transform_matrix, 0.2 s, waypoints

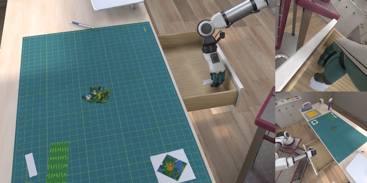R 201 -493 806, 0 1 -100, 60 80 0, 24, tips 15 29 124, 21 67 125, 4 67 125, -12 68 122. Camera 1279 -161 1832, -58 -40 -71, -56 83 -2
matrix: -0.803 0.597 -0.003 0.201 0.597 0.803 0.007 -0.493 0.007 0.004 -1.000 0.806; gripper: 0.024; thumb: 0.015 0.029 0.124; index: 0.021 0.067 0.125; middle: 0.004 0.067 0.125; ring: -0.012 0.068 0.122

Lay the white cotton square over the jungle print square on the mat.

matrix: -0.815 0.577 -0.055 0.191 0.578 0.816 0.006 -0.509 0.048 -0.027 -0.998 0.822; gripper: 0.026; thumb: 0.015 0.027 0.124; index: 0.021 0.068 0.126; middle: 0.004 0.068 0.125
